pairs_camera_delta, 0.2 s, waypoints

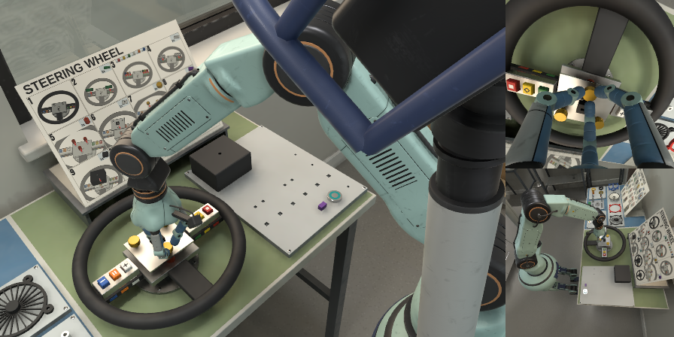R -175 152 928, 5 73 68, -86 38 -35, 18, tips 0 -17 146, 15 8 146, -14 8 146. Base. Camera 823, -5 -73 -68

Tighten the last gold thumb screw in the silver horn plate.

position x=+0 y=+1 z=+1 rotation rx=+0.7 ry=+16.2 rz=+15.4 grip=-16 thumb thumb_x=+0 thumb_y=+4 thumb_z=-2 index index_x=-7 index_y=-3 index_z=-3 middle middle_x=+5 middle_y=-3 middle_z=-2 | base forward=+0 left=+0 turn_left=+0.0
